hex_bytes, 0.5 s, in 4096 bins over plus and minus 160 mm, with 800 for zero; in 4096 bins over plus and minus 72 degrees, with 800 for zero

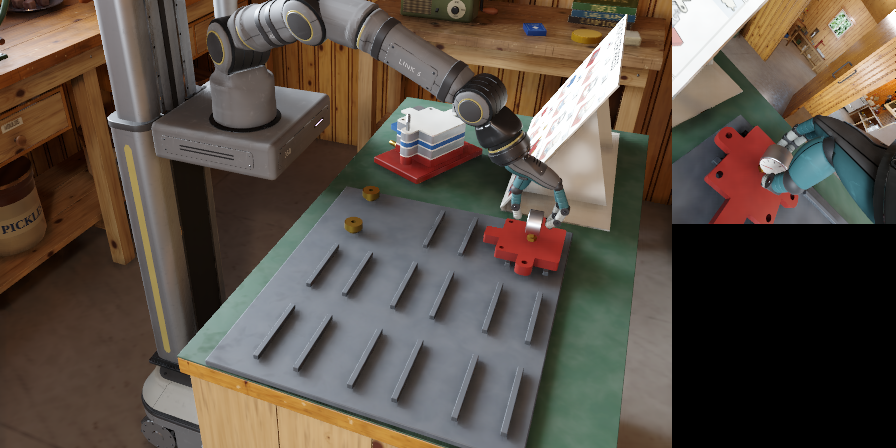R 317 580 904, 0 100 0, 92 0 -39, 38, tips 12 14 105, 18 65 106, 4 65 106. Base. Camera 657, 0 55 84, 100 1 0

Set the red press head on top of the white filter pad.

7FF81481C8008008009938018318008007C78008007C7800800800800
